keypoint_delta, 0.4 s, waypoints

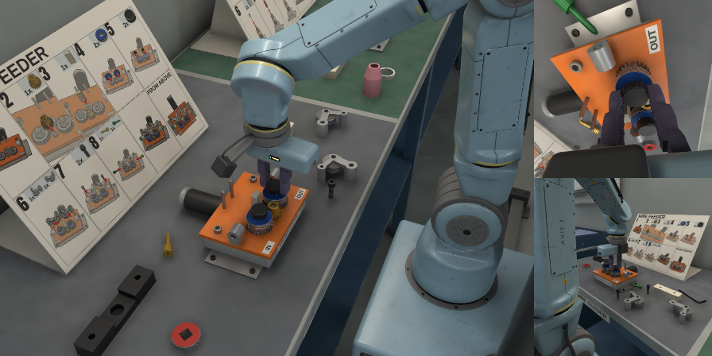R -14 614 694, -1 100 0, 87 0 -50, 24. Camera 698, -2 66 75, 100 3 0

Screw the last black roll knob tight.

R506502506524500510475500490
